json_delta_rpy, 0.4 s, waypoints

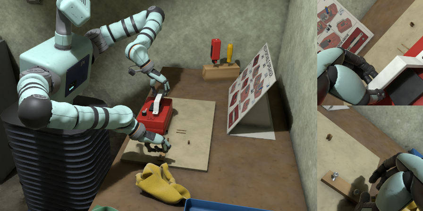R 557 -201 47, 13 20 -97, 99 5 14, 10, tips 14 24 90, 15 56 91, 5 37 62. L 475 66 134, 0 0 -100, -100 -8 0, 17, tips 13 -24 104, 20 -54 105, 5 -54 105. Base. Camera 834 -1054 769, -27 82 -50, 95 30 -1

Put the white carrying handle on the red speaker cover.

{"right": {"position": {"x": -0.1, "y": -0.5, "z": -0.2}, "thumb": {"thumb_x": -0.2, "thumb_y": -0.2, "thumb_z": 0.1}, "index": {"index_x": -0.1, "index_y": 0.1, "index_z": 0.0}, "middle": {"middle_x": 0.0, "middle_y": 0.0, "middle_z": 0.1}}, "left": {"position": {"x": -9.2, "y": -23.0, "z": -0.3}, "rotation": {"roll": 0.1, "pitch": 0.2, "yaw": 1.3}, "grip": 0.03, "thumb": {"thumb_x": 1.9, "thumb_y": -16.9, "thumb_z": -5.0}, "index": {"index_x": -1.2, "index_y": 9.0, "index_z": -2.7}, "middle": {"middle_x": 0.5, "middle_y": 7.2, "middle_z": -3.2}}, "base": {"forward": 0.0, "left": 0.1, "turn_left": 0.0}}
